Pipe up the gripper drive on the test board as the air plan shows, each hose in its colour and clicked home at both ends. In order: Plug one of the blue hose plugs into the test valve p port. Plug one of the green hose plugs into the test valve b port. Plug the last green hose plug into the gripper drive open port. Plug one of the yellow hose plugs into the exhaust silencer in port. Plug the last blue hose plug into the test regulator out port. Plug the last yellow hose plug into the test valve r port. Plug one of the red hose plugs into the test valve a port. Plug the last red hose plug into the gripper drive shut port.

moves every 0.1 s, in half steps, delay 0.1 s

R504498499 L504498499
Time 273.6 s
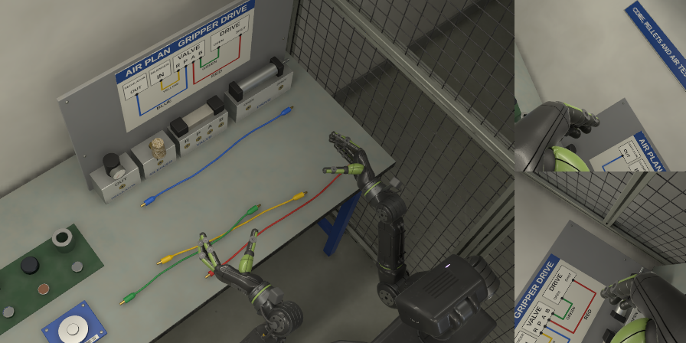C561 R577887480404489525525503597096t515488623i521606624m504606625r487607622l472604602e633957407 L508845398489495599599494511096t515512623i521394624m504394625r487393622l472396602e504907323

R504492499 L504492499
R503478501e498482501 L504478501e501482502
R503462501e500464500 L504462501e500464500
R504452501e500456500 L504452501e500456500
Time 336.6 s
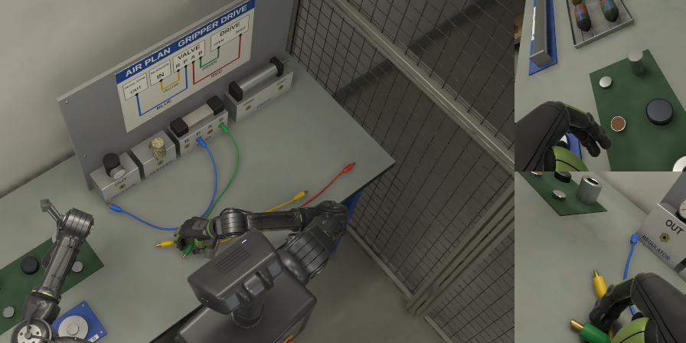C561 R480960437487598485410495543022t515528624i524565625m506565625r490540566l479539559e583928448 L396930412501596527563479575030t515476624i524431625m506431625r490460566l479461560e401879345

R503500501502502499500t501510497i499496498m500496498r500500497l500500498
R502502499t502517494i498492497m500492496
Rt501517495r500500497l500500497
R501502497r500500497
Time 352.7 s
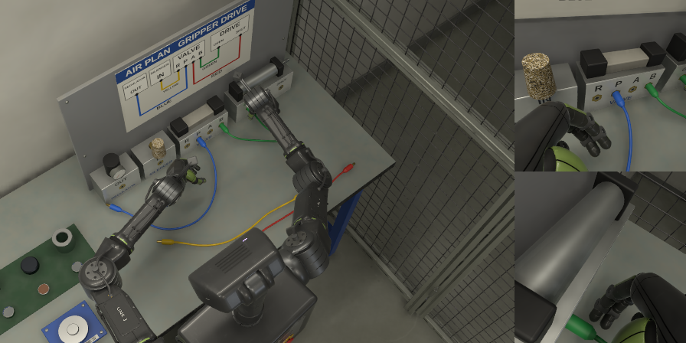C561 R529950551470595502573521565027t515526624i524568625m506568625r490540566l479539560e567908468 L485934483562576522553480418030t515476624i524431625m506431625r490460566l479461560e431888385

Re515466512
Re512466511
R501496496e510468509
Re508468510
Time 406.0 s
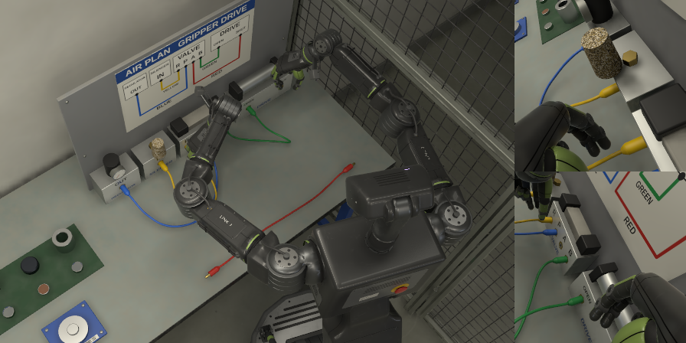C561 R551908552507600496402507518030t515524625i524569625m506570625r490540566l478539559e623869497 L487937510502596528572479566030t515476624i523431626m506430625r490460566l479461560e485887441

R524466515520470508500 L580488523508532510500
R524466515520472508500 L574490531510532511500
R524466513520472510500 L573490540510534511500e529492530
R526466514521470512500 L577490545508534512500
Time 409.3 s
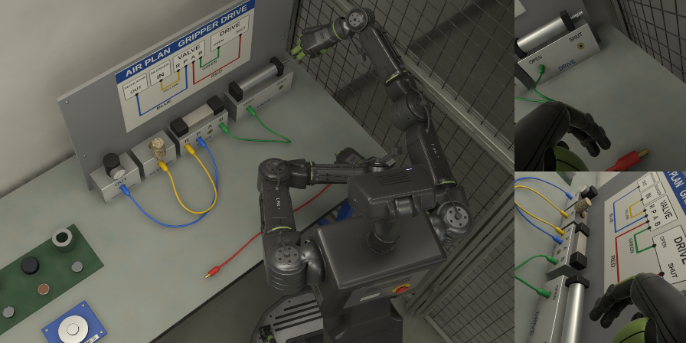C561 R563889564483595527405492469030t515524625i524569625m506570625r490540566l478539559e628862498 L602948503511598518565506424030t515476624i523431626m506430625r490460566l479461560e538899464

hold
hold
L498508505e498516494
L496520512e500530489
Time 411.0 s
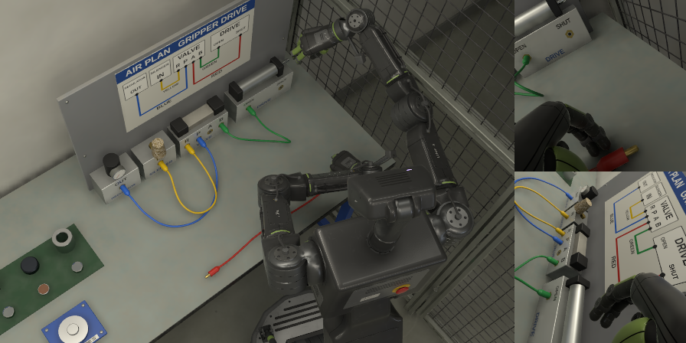C561 R563889563483595527405492469030t515524625i524569625m506570625r490540566l478539559e629862498 L602961507512598517565506424028t515475624i523432626m506431625r490460566l479461560e539911459

L497500499t501490498i500505499m500504499r500500499l500499499
Lt501484495i499508497m500507497r500500497l500500497
L499500496t502480494i499512497m500511497l501500497
Lt501487496i499509497m500507498r500500497l501500497
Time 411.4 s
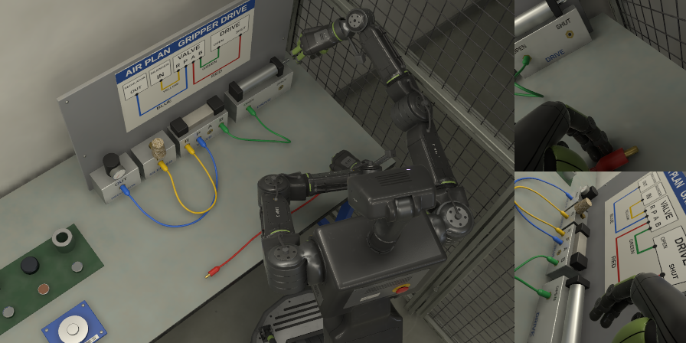C561 R563889564483595527405492469030t515524625i524569625m506570625r490540566l478539559e629862498 L601961508511598518565506424012t515466624i524439625m506439625r490460565l479461559e539911459

Lt501490497i499507498m500504499r500500497l501499497
L499500498t502488496i499508498m500505498
Lt502486496r500500497l500500498
L499498498t502484495i498509497m499506497r500500497l500500498
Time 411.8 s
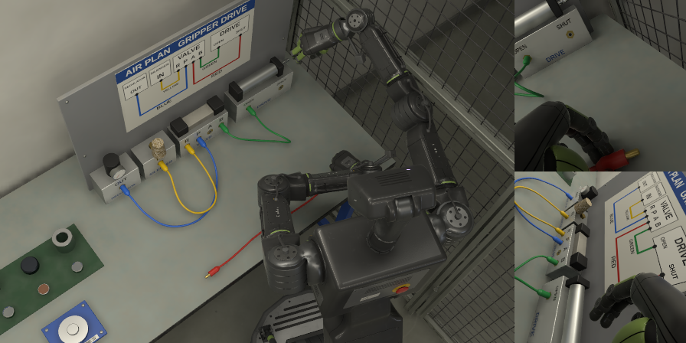C561 R563889563483595527405492469030t515524625i524569625m506570625r490540566l478539559e629862498 L601961508511598518565506424010t515466624i524440625m506440625r490460561l479460555e539911459

L499494498l500500498
L499486498r500499497l500499498
L497476497
L492462496502498499500
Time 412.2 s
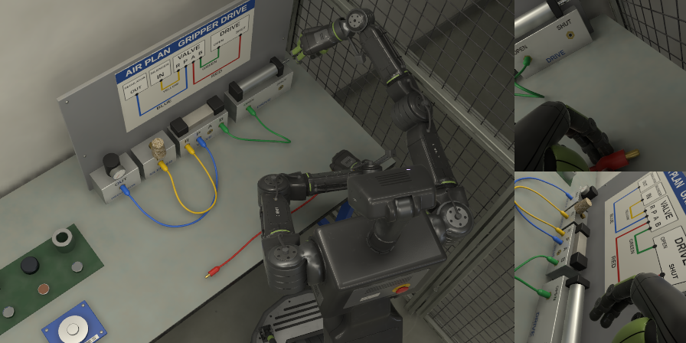C561 R563889564483595527405492469030t515524625i524569625m506570625r490540566l478539559e629862498 L601960508511598518565506424010t515465624i524441625m506441624r491460558l479460553e539911459

L485446499505492496500t503485495r499499499l500499499
L475430500507484491500e481474511
L466422501509474488500e477454519
L456430501509468488500r500498499e471444521
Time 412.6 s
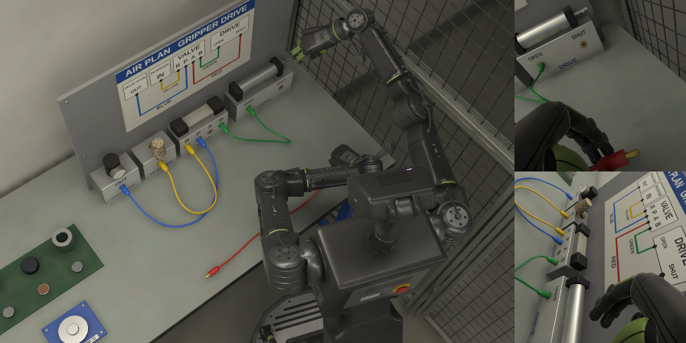C561 R563889563483595527405492469030t515524625i524569625m506570625r490540566l478539559e629862498 L599949508513597522570506429010t515465624i524441625m506441624r490458557l478459551e536907460

L448442501509468488500e465446516
L437458501507468489500e453460506
L430470501506466487500e452482496
L425482503508466487500e451502487
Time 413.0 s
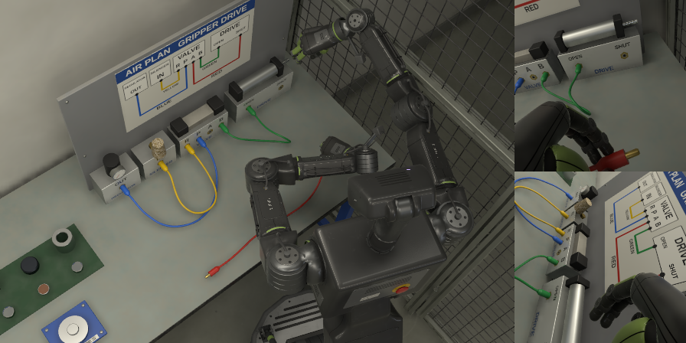C561 R563889564483595527405492469030t515524625i524569625m506570625r490540566l478539559e629862498 L587936509515594532585504448010t515465624i524441625m506441624r490457556l478459551e529897464

L421488504509468488500e448504484
L420492502507468489500e446492485
R500502494 L418494501505466490500e446486485
R501524491502496499500 L417498499503466490500e447488482
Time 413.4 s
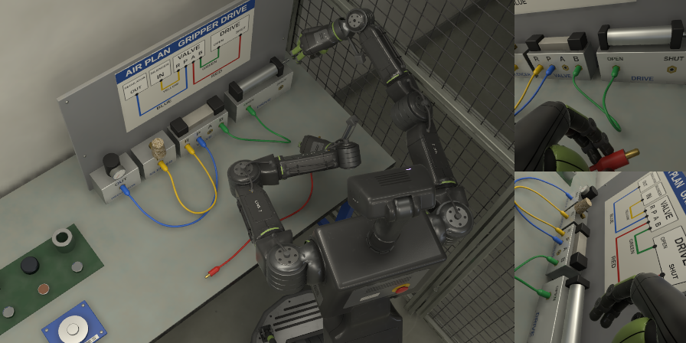C561 R563889564483595527405492469030t515524625i524569625m506570625r490540566l478539559e629862498 L570933510515590541596497471010t515465624i524440625m506441624r490457556l478459551e517896460

R500552487506490498500 L416500497502466489500e448492478
R499580484509484497500 L416502495500464489500e449494475
R498600482509478495500 L413504494499464490500e453496474
R498608482511476494500 L415504494497466491500e455496473
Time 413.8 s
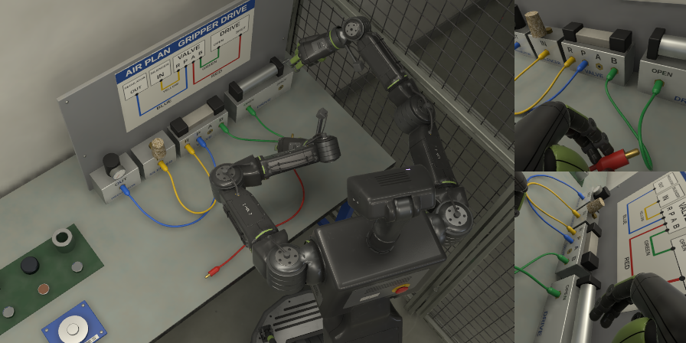C561 R562900562482594530408495462030t515524625i524569625m506570625r490540566l478539559e634870500 L552933510511588546599490497010t515465624i524440625m506441624r490457556l478459551e506894456

R495604480511476494500 L416504491495466491500e459496474
R498586482509482497500 L418506490495466491500e464496475
R499562485506488498500 L419508492493466492500e465498474
R501532491 L421510493491466493500e470502474
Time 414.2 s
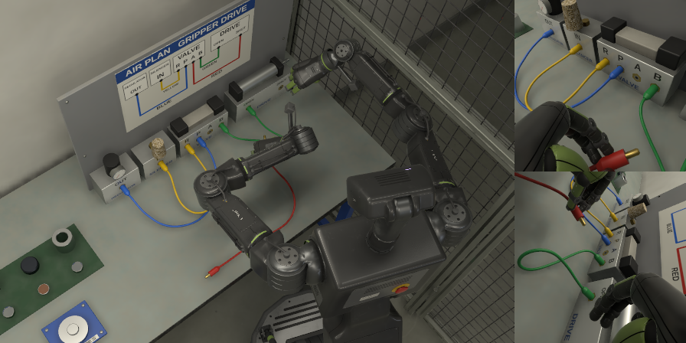C561 R561922559481592533415501447030t515524625i524569625m506570625r490540566l478539559e635882500 L533935509505589546596483523010t515465624i524440625m506441624r490457556l478459551e496893450

R500510494 L425514497490466491500e478504480
L426518500492466490500
L431524507493466492500
R503496497 L437540520491468493500
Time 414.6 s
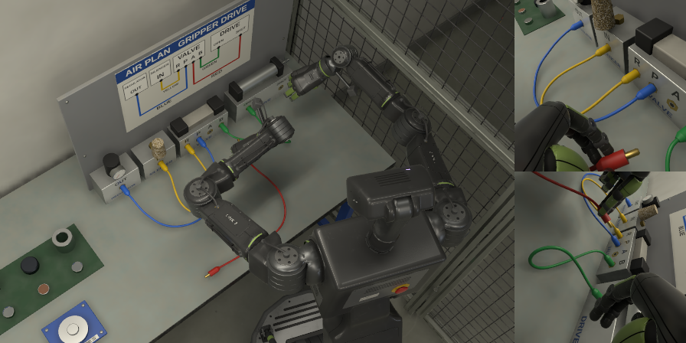C561 R561927558481592534416502445030t515524625i524569625m506570625r490540566l478539559e635884500 L516939509500591540585478548010t515465624i524440625m506441624r490457556l478459551e490894445

L448556533491474493500
L460550537494484496500
L473532533497494499500
L487514517
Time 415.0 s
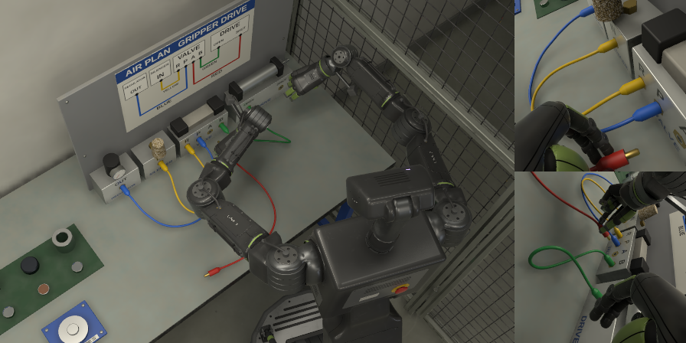C561 R561927559481592534416502445030t515524625i524569625m506570625r490540566l478539559e635884500 L503949515498594534573478565010t515465624i524441625m506441624r490457556l478459551e494897446

L498502505
hold
Lt503484494i498510496m500505498
hold
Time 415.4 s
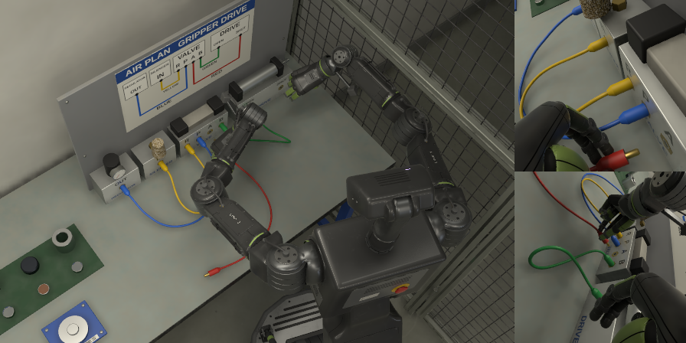C561 R561927558481592534416502445030t515524625i524569625m506570625r490540566l478539559e635884500 L501951517498594534572478565010t515465624i524441625m506441624r490457556l478459551e495897448

hold
R502498499 L504498499
L506498498
R503496497
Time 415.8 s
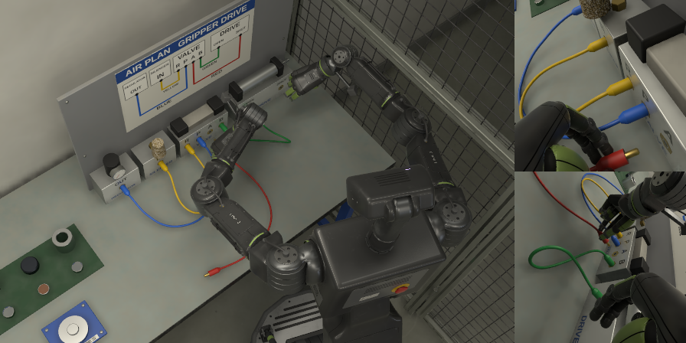C561 R561927559481592534416502445030t515524625i524569625m506570625r490540566l478539559e635884500 L502951518498594534573478565010t515465624i523440625m506441624r490457556l478459551e496897448

hold
hold
hold
L494494508497498499500
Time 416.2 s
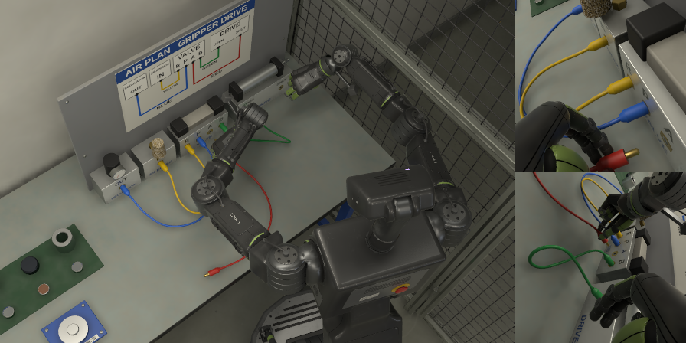C561 R561927559481592534416502445030t515524625i524569625m506570625r490540566l478539559e635884500 L502951518498594534573478565010t515465624i523440625m506441624r490457556l478459551e496898448

L489490518494498496500
L487488524494498494500
L488490521494498496500
L491492516
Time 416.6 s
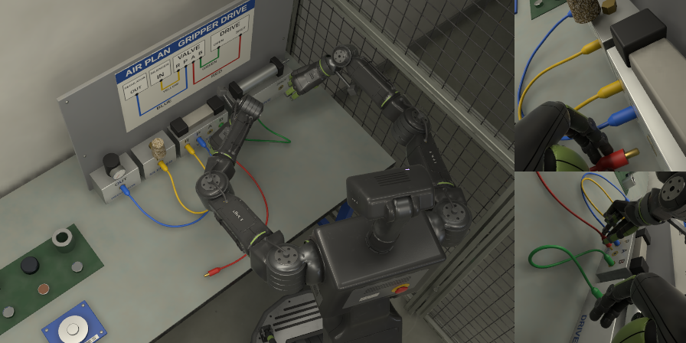C561 R561927559481592534416502446030t515524625i524569625m506570625r490540566l478539559e635884500 L499950522500595530571478567010t515465624i523440625m506441624r490457556l478459551e499896451

L494496508
L495496504
L498496501500500500500
L498496501
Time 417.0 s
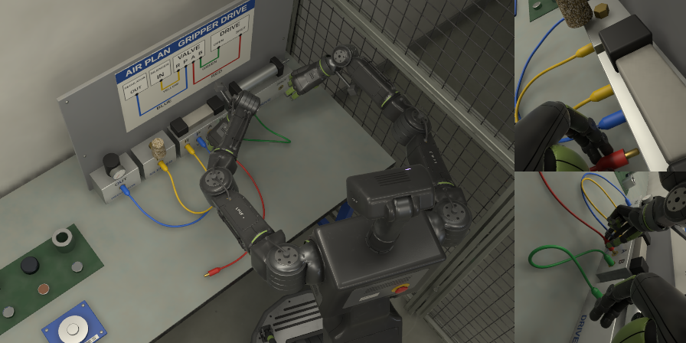C561 R561927559481592534416502445030t515524625i524569625m506570625r490540566l478539559e635884500 L498950524501596529571479568010t515465624i523440625m506441624r490457556l478459551e501894453

L496498501
L497498503
L497498503
hold
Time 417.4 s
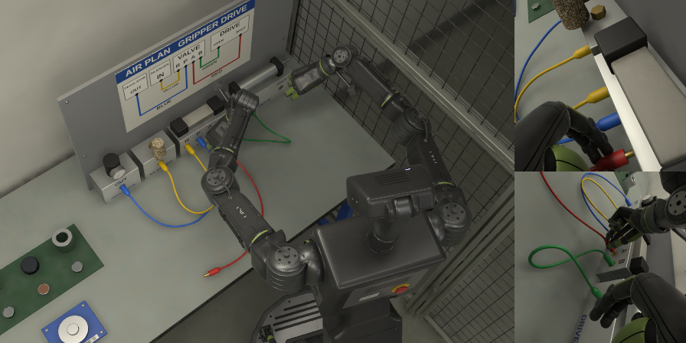C561 R561927559481592534416502445030t515524625i524569625m506570625r490540566l478539559e635884500 L497950525501596529571479568010t515465624i523440625m506441624r490457556l478459551e502894454

hold
hold
Lt504481493i498511496m500507498
L500496500t505473488i498516494m500511495
Lt505472487
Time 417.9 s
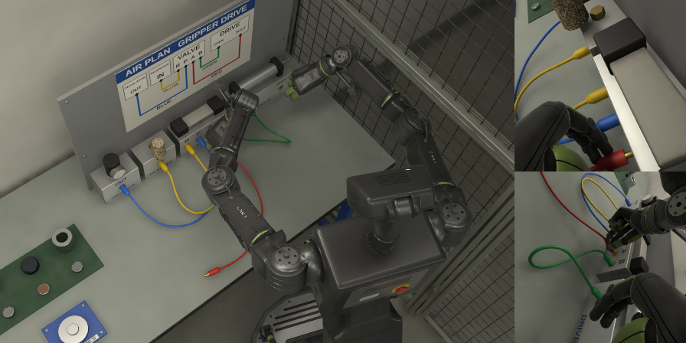C561 R561927559481592534416502445030t515524625i524569625m506570625r490540566l478539559e635884500 L497950525501596529570479568010t515465624i523440625m506441625r490457556l478459551e503894454

Lt505471487i498517494m499512495
Lt503472488i497516494m499513494
L497498503
L494498506t504471487i496517493m500514493
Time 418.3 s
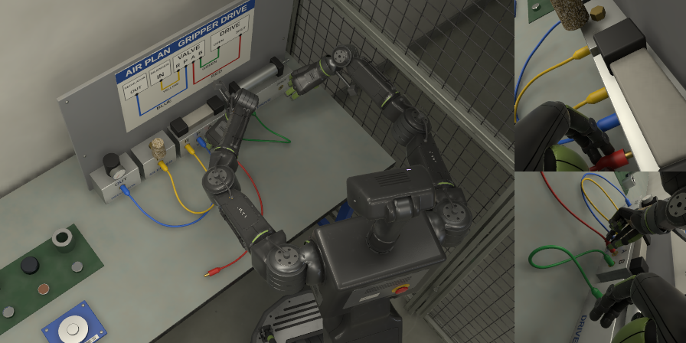C561 R561927559481592534416502445030t515524625i524569625m506570625r490540566l478539559e635884500 L497950525501596529570479568008t515464624i524441626m506441625r490457556l478459551e503894454

L491496510
L491496512
L491496512
L489496512504500499500
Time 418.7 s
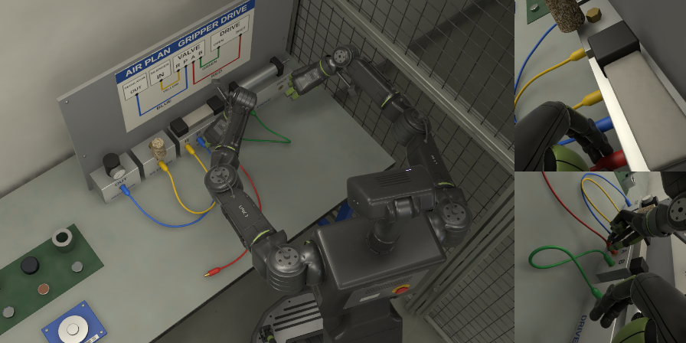C561 R561927559481592534416502445030t515524625i524569625m506570625r490540566l478539559e635884500 L496950527501596528570479568008t514464624i523441626m507441625r490457556l478459551e505893456

L485496512513500489500
L483498512517500483500e470496481
L486496513506500498500
L492496513491500516500
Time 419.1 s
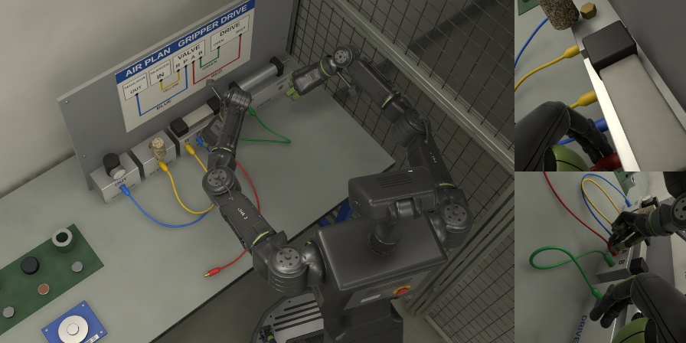C561 R562927558480592534416502445030t515524625i524569625m506570625r490540566l478539559e634884500 L495950528508594534568470567009t513464624i523441626m506441625r490457556l478459551e502893454

L492494513493500515500
L490496514499500509500
hold
L489496510
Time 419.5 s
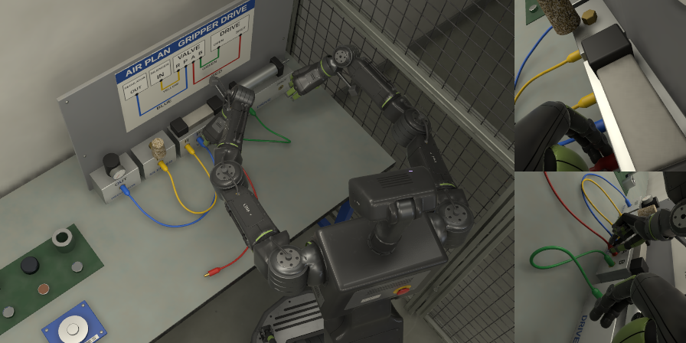C561 R562927558480592534416502445030t515524625i524569625m506570625r490540566l478539559e634884500 L495950528501596528570479568009t513464624i522441626m506441625r490457556l478459551e508891458

L494496506
L498498501
hold
L496496501
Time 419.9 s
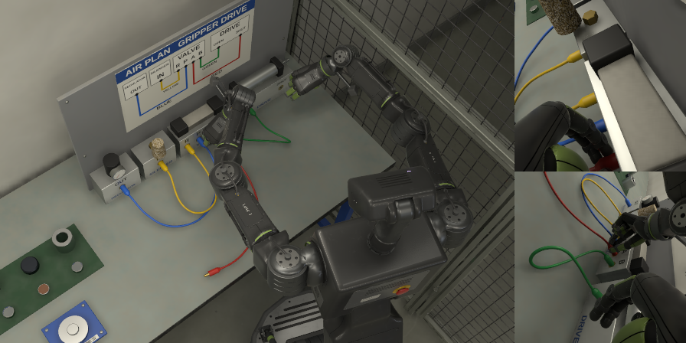C561 R561927559480592534416502445030t515524625i524569625m506570625r490540566l478539559e634883500 L495950528501596528570479568009t513464624i522441626m507441625r490457556l478459551e507892457

hold
hold
Lt504477491i499513495m499511495
Lt501492498i500504499m500504499
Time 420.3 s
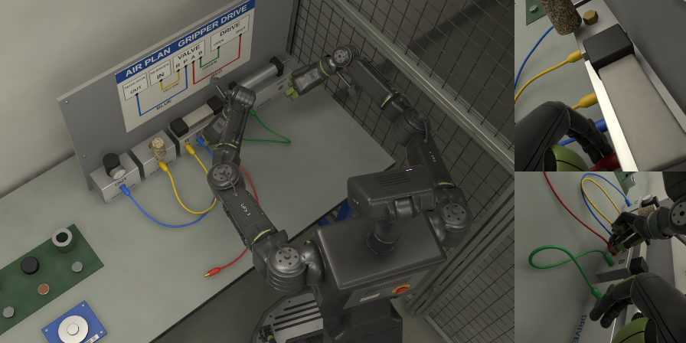C561 R561927559481592534416502446030t515524625i524569625m506570625r490540566l478539559e634884500 L495950528501596528570479568009t513464624i523441626m506441625r490457556l478459551e506892457

Lt500501500i500499500m500499500
Lt500503500i499497500m500497500
Lt500505500i499495500m500495500
Lt502508500i500492500m500492500r500502504l500500503
Li501494500m500492500r500501503l500501503
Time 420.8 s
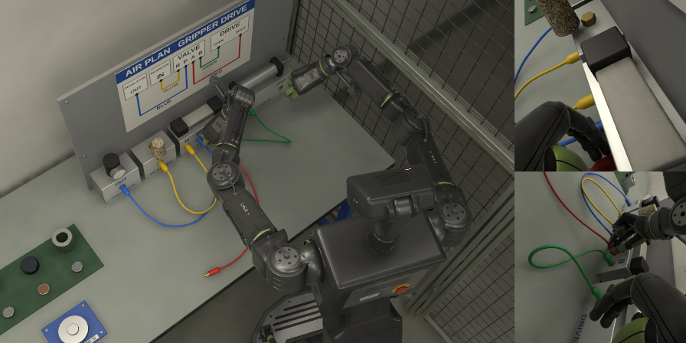C561 R561927559481592534416502445030t515524625i524569625m506570625r490540566l478539559e634884500 L494949529501596529570479568017t513469624i522437626m506437625r490457556l478459551e506891457

Lt502504500m500492500r500502507l501502506
R500496494 L500496494t501503501i501498500m500491501r500501504
R486498477 L500482487t501502500m500491501r500500504l500500503
R468498458 L500466481m500492501r500500502l500500502
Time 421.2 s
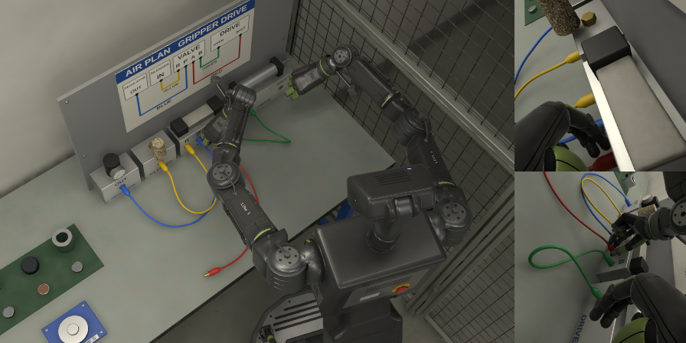C561 R561927558481592534416502446030t515524625i524569625m506570625r490540566l478539559e635884500 L495949529500596529570479568029t515475624i524432626m506431624r490459562l479461557e506891457

R451498439 L503448471m500495501r500500502l500500502
R440496426e498502501 L510438461m500503500
R448496431e496500499 L513448447m500506500r500500502
R463496449 L519466438r500501501e457494468
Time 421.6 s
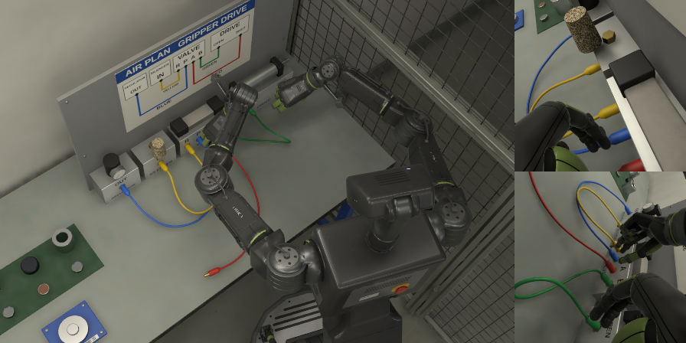C561 R550927545481592534416503445030t515524625i524569625m506570625r490540566l478539559e637885500 L496938522500596530570479568032t515476624i524431626m506426625r490459565l479461559e498889452

R482498472 L518484443r500501501e464496470
L516494456e476496479
R502498499 L510500475
hold
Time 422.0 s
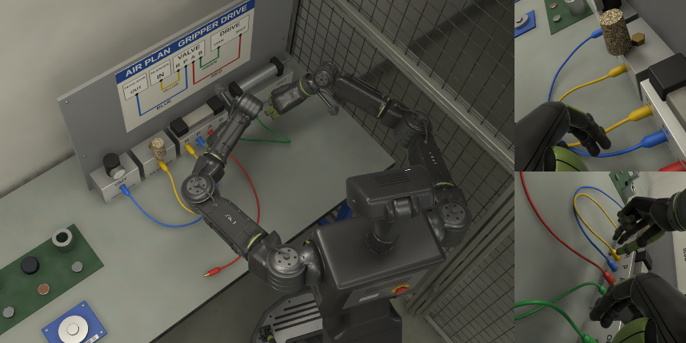C561 R546927541481592534416503446030t515524625i524569625m506570625r490540566l478539559e637886500 L499935511500596530570479568030t515476624i524431626m506430625r490460566l479461559e490888446

hold
hold
L503498497
hold
hold
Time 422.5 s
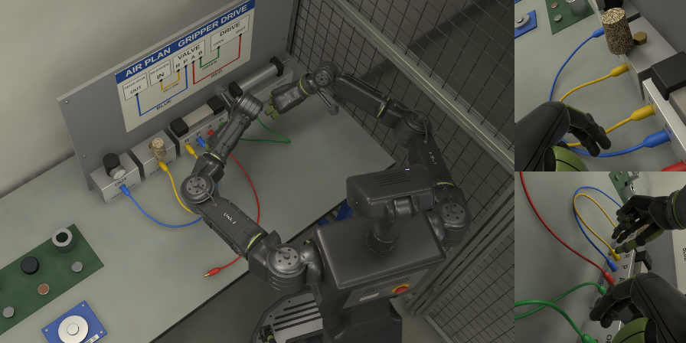C561 R546927541481592534416502446030t515524625i524569625m506570625r490540566l478539559e636886500 L499935511500596529570479568030t515476624i524431626m506430625r490460566l479461559e489888445

R504498499
hold
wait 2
B500501503
B499505513
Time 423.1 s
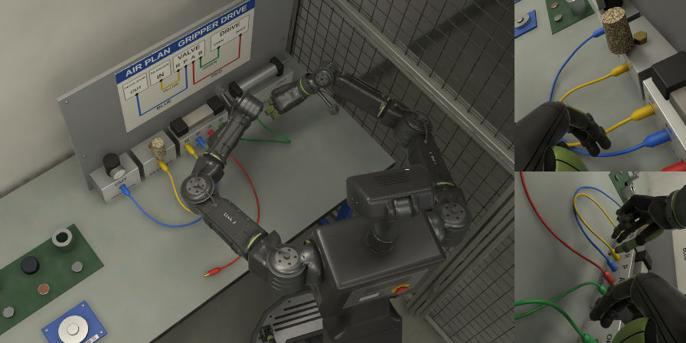C561 R546927541481592534416502446030t515524625i524569625m506570625r490540566l478539559e637886500 L499935511500596529570479568030t515476624i524431626m506430625r490460566l479461559e489888445

B498510526
R496496495 B497515540
B496520551
B494524561
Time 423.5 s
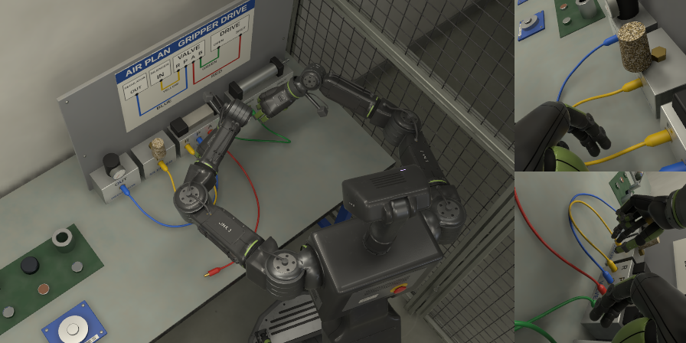C561 R533927535478592532420502440030t515524625i524569625m506570625r490540566l478539559e625886500 L488935502498596529565480573030t515476624i524431626m506430625r490460566l479461559e482888435

B494526568
B493527572
B493528573
B493527572
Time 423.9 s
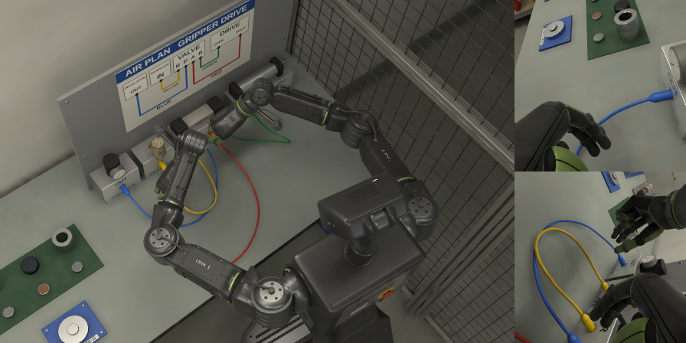C561 R496927512472592527434502425030t515524625i524569625m506570625r490540566l478539559e594886497 L459935471493596528549479584030t515476624i524431626m506430625r490460566l479461559e467888405

B494526568
B495523561
L504496501500500500500 B495520552
B496516541
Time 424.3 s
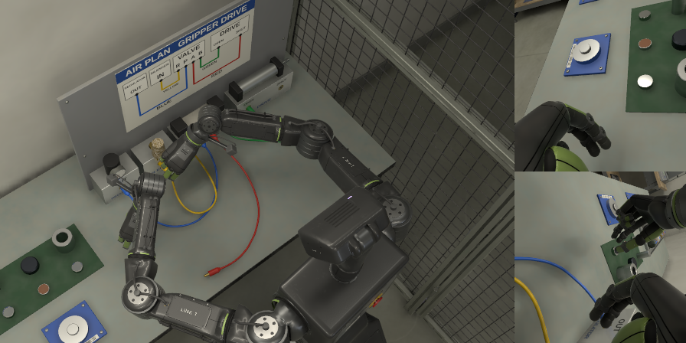C561 R464927482467592521451503413030t515524625i524569625m506570625r490540566l478539559e564886488 L437935433487596526531479593030t515476624i524431626m506430625r490460566l479461559e459888371

B498511528
B499505515
L504498505
hold
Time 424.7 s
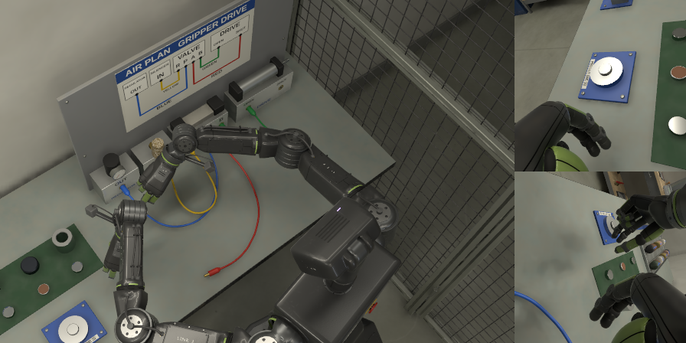C561 R452927466466592518459503409030t515524625i524569625m506570625r490540566l478539559e551886482 L430935415485596525522478595030t515476624i524431626m506430625r490460566l479461559e457888356

hold
hold
hold
hold
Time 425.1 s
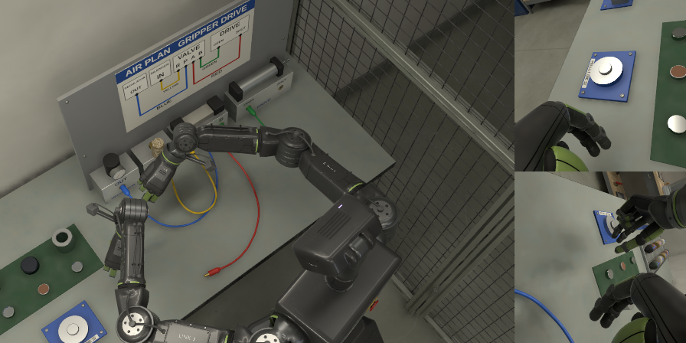C561 R453927467465592518459502409030t515524625i524569625m506570625r490540566l478539559e551886482 L430935416485596525522479595030t515476624i524431626m506430625r490460566l479461559e457888356

hold
hold
R506498498
R520498485500506500500
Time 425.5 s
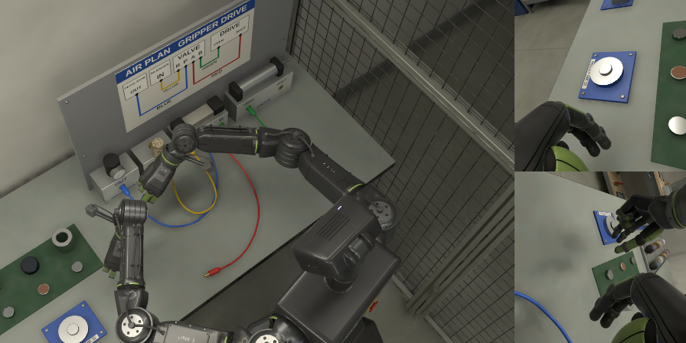C561 R453927467465592518459503409030t515524625i524569625m506570625r490540566l478539559e551886482 L430935416485596525522479595030t515476624i524431626m506430625r490460566l479461559e457888356

R534498471499514498500
R541496465497524499500
R539496465495530498500
R534496469492534496500
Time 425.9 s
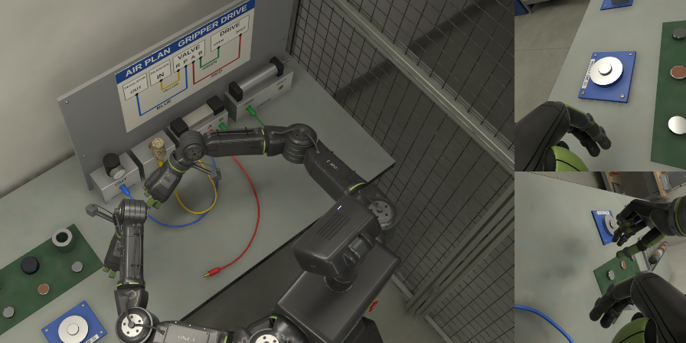C561 R458927462468592521450503413030t515524625i524569625m506570625r490540566l478539559e557886486 L430935416485596525522479595030t515476624i524431626m506430625r490460566l479461559e457888356

R531498472490536497500
R531498472490536497500e517488513
R531498472490534497500
R531498472490534497500
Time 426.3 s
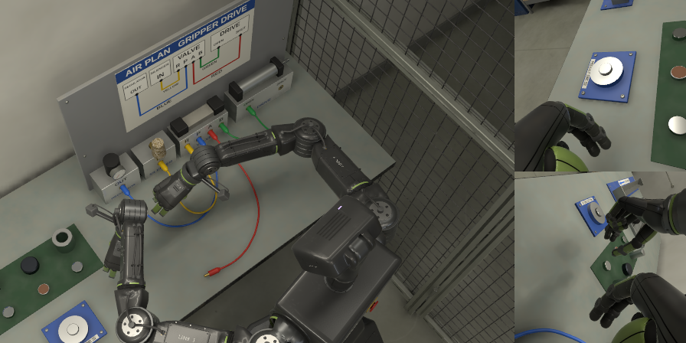C561 R465927456476594523429499429030t515524625i524569625m506570625r490540566l478539559e562884490 L430935416485596525522479595030t515476624i524431626m506430625r490460566l479461559e457888356

R531498472490534497500
R531498474489536500500
R531498474489536500500
R531498474489534498500
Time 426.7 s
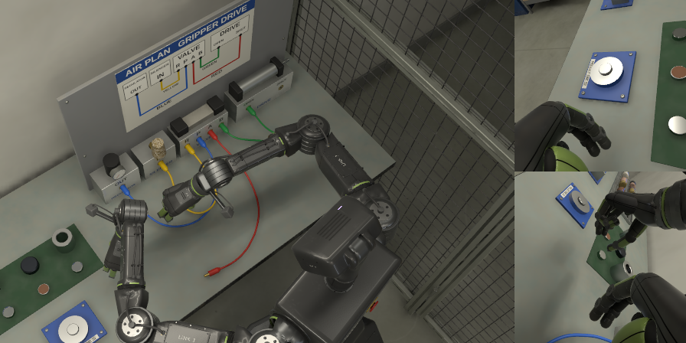C561 R472927450483596521413496451030t515524625i524569625m506570625r490540566l478539559e565884492 L430935416485596525522479595030t515476624i524431626m506430625r490460566l479461559e457888356

R531498472489534498500
R529498475489534500500
R529498475488534502500e496510495
R531500474487534500500e494508494
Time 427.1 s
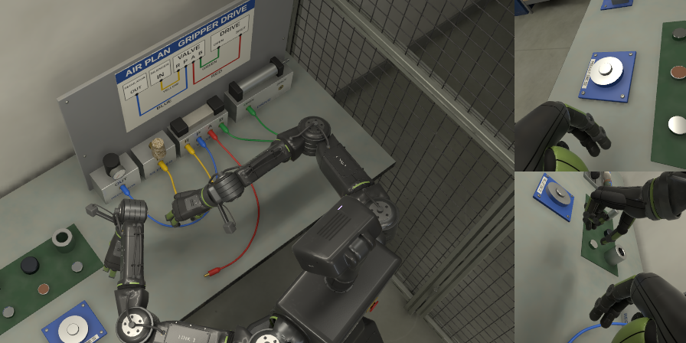C561 R478927444489598517403493475030t515524625i524569625m506570625r490540566l478539559e566886492 L430935416485596525522479595030t515476624i524431626m506430625r490460566l479461559e457888356

R531500474487534500500
R531498474488534502500
R529498475490534501500
R529500475490534501500
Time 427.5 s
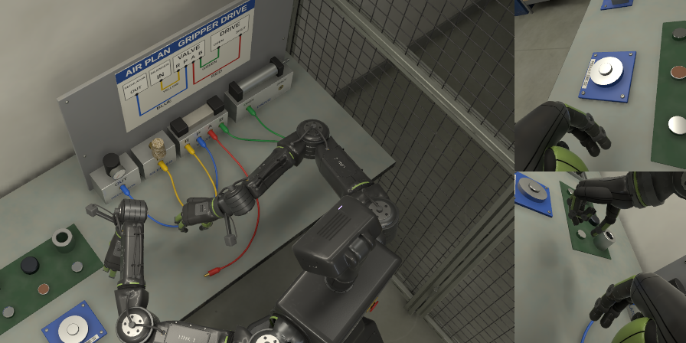C561 R485927439491599510400491502030t515524625i524569625m506570625r490540566l478539559e565889491 L430935416485596525522479595030t515476624i524431626m506430625r490460566l479461559e457888356

R531502474488534502500
R531504474488534502500
R531504474490534501500
R531504474490534501500e478516480
